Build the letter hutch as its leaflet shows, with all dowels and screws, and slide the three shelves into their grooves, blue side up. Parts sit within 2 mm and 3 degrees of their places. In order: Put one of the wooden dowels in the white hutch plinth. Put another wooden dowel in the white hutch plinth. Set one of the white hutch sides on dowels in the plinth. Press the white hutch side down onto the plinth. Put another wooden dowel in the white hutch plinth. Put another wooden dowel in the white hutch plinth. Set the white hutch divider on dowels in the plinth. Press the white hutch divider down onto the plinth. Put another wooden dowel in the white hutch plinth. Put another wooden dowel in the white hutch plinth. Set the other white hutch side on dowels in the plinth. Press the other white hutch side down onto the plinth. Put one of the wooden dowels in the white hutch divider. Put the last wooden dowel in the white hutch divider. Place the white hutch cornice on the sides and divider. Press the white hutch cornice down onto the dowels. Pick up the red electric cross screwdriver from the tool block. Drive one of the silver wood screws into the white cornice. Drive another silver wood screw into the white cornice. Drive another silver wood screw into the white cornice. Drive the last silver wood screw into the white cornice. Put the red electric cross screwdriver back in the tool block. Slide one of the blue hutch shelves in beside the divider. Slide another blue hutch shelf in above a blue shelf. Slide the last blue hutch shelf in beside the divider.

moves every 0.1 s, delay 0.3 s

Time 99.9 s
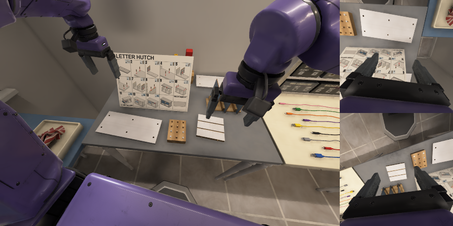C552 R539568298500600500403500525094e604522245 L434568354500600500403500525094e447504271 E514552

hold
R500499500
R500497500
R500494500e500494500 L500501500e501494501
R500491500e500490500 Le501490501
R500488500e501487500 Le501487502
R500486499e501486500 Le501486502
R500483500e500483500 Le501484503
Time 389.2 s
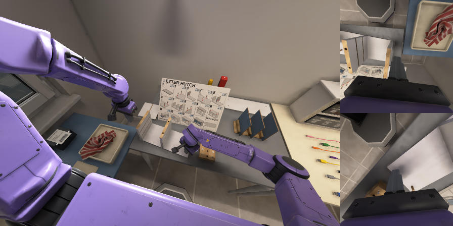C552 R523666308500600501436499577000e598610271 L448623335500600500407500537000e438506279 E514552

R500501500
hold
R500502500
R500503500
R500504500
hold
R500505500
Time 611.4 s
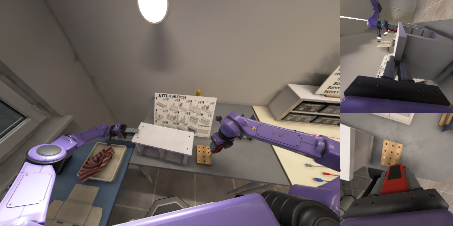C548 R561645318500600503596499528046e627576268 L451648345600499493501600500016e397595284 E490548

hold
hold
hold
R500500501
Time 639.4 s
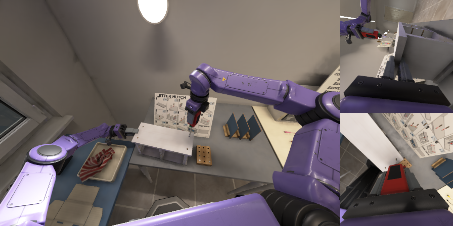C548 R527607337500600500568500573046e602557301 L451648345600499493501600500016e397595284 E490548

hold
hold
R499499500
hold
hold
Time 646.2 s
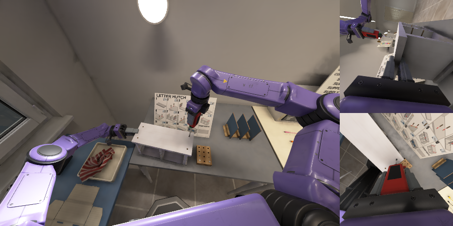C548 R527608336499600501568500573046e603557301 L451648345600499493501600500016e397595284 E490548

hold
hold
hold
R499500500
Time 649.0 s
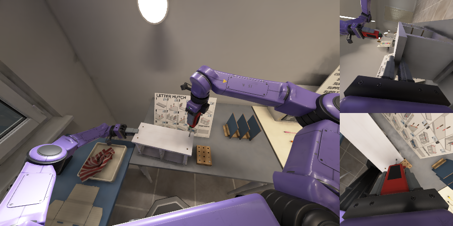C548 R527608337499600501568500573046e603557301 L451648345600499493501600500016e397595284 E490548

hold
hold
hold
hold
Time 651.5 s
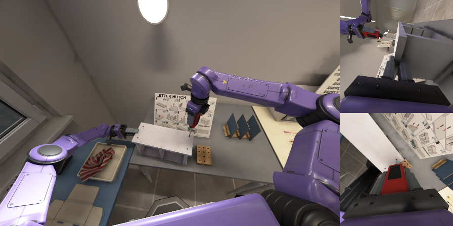C548 R527609337499600501568500573046e604558301 L451648345600499493501600500016e397596284 E490548

hold
hold
R501508501
hold
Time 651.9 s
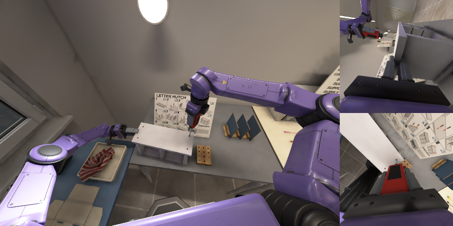C548 R527609337499600502568499574046e604558301 L451648345600499493501600500016e397596285 E490548

R500509500
hold
hold
hold
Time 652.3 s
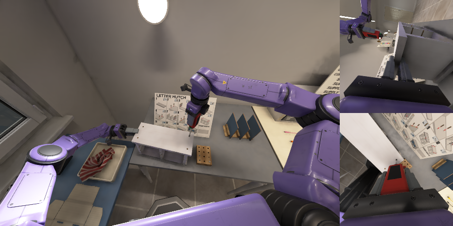C548 R527609337499600502568499574046e604558301 L451648345600499493501600500016e397596285 E490548

R501509500
hold
R501509500
hold
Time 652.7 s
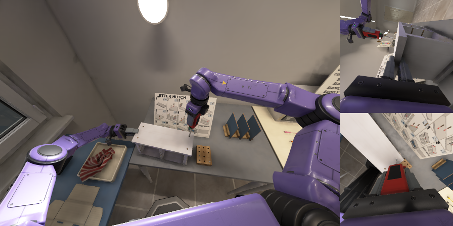C548 R527610337499600502568499574046e604558301 L451648345600499493501600500016e397596285 E490548

R501509502498501500500
hold
R501510501
hold
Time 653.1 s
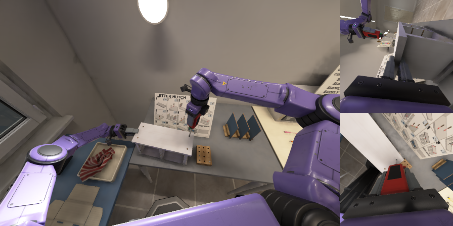C548 R527610337499600502568499574046e604558301 L451648345600499493501600500016e397596285 E490548

hold
R500510500
hold
R501510500
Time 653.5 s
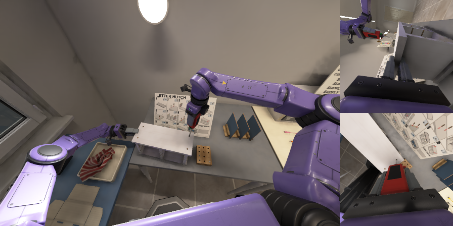C548 R527610337499600501568500574046e604558301 L451648345600499493501600500016e397596285 E490548

R501510500
R501510500
hold
R501510500
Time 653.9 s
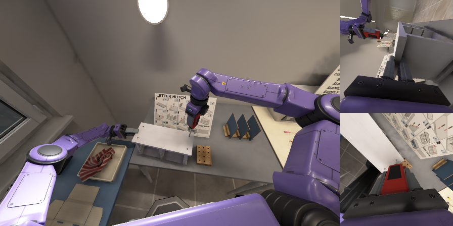C548 R527610337499600501568500574046e604558301 L451648345600499493501600500016e397596285 E490548

R501510500
R501511500
hold
hold
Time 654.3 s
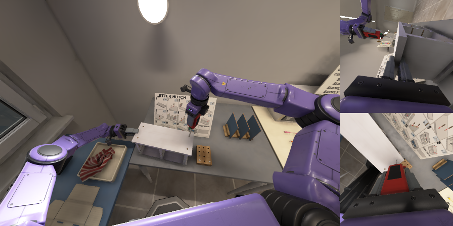C548 R527611337499600501567500574046e604558301 L451648345600499493501600500016e397596285 E490548

hold
hold
hold
R501510500
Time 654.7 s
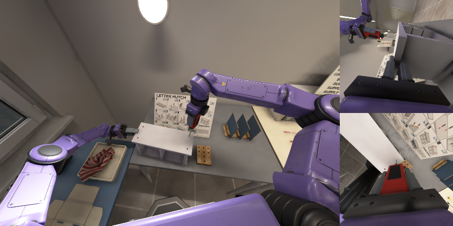C548 R527611337499600501567500574046e604559301 L451648345600499493501600500016e397596285 E490548

R501511500
hold
hold
hold
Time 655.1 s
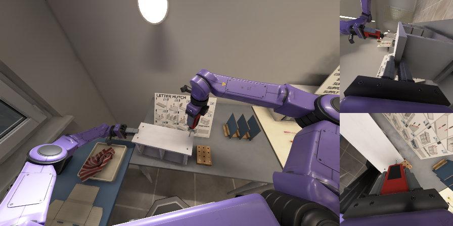C548 R527611337499600501567500574046e604559301 L451648345600499493501600500016e397596285 E490548

hold
hold
hold
R501510500
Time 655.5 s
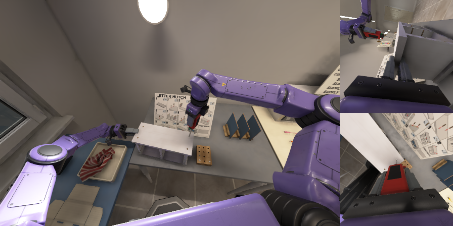C548 R527611337499600501567500574046e604559301 L451648345600499493501600500016e397596285 E490548

hold
R501511500
hold
hold
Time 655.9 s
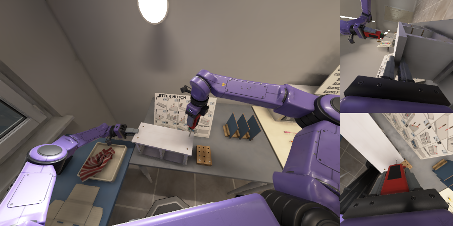C548 R527612337499600502567500574046e604559301 L451648345600499493501600500016e397596285 E490548

R501510500
hold
R501510500
hold
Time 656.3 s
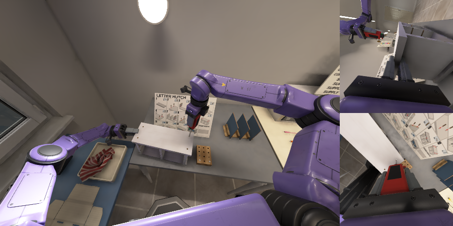C548 R527612337499600502567500574046e604559301 L451648345600499493501600500016e397596285 E490548

R501510500
hold
R501511500
hold
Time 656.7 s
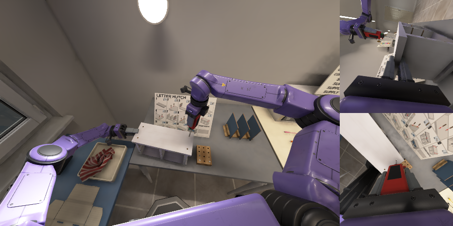C548 R527612337499600502567500574046e604559301 L451648345600499493501600500016e397596285 E490548

R501510500
hold
hold
R501510500
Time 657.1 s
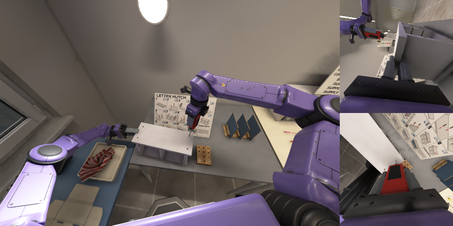C548 R527612337499600502567499574046e604559301 L451648345600499493501600500016e397596285 E490548

hold
hold
R501511500
hold
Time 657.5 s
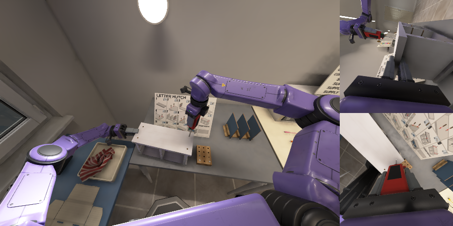C548 R527612337499600502567499574046e604559301 L451648345600500493500600500016e397596285 E490548

R501510500
hold
hold
hold
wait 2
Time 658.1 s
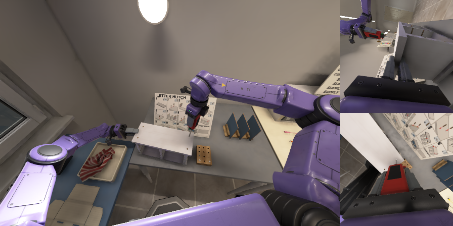C548 R527612337499600502567499574046e604559301 L451648345600500493500600500016e397596285 E490548

hold
hold
hold
hold
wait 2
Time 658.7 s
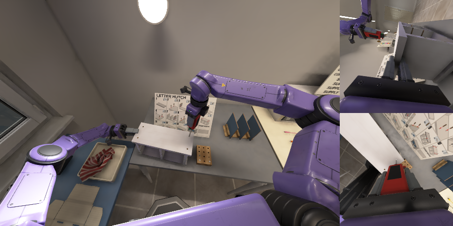C548 R527612337499600502567499574046e604559301 L451648345600500493500600500016e397596285 E490548

hold
hold
hold
R500500501500500500500
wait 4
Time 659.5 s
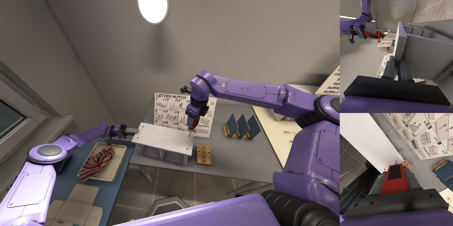C548 R527612336499600502567499574046e604559301 L451648345600500493500600500016e397595284 E490548

R500499500500500500500
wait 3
R500498500
hold
hold
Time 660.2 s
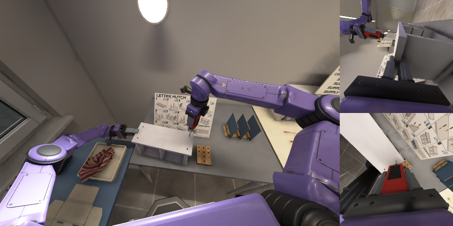C548 R527612336499600502567500574046e604559301 L451648345600500493500600500016e397595284 E490548

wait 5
R500500501
hold
hold
hold
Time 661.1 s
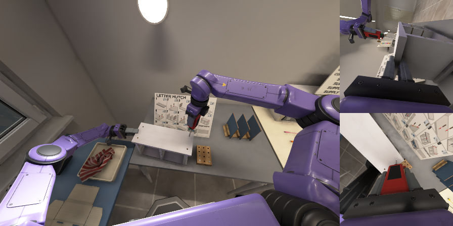C548 R527611336499600502567500574046e604559300 L451648345600500493500600500016e397595284 E490548

R500494501
R501489500
R502486496500497499500
R504487491500493499500
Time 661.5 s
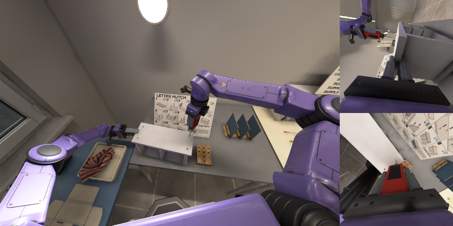C548 R527612336499600501567500574046e604559301 L451648345600500493500600500016e397595284 E490548

R507491486500488499500
R512496482500486500500
R513499481499485500500
R512500480499485499500
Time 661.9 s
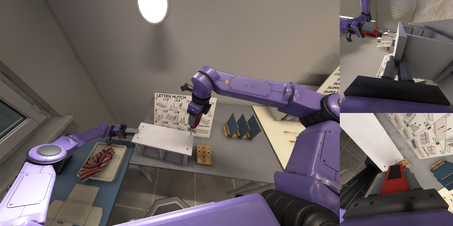C548 R529607334499600502561499579046e605557299 L451648345600499493501600500016e397595284 E490548

R511499480499484499500
R511499480499484499500
R511499480499484499500
R511499480499485499500
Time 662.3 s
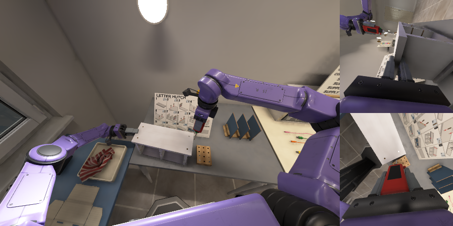C548 R533607326500600501544499590046e611557294 L451648345600499493501600500016e397595284 E490548

R511499479500485499500
R513501480500485500500
R516510484500489500500
R521520490499494500500
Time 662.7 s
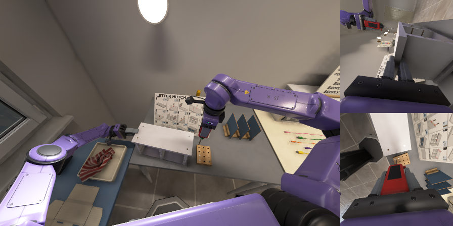C548 R537607318500600501525499597046e615559288 L451648345600499493501600500016e397595284 E490548

R523529494499498499500
R524533496
R525535496
R526535496
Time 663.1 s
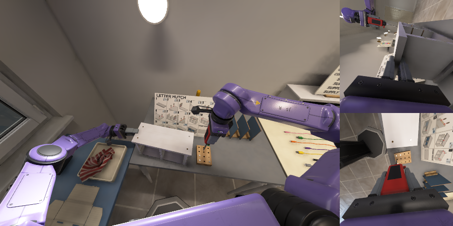C548 R544613314500600500515500599046e621564280 L451648345600499493501600500016e397595284 E490548

R525535496
R523536497
R516537498
R509536500
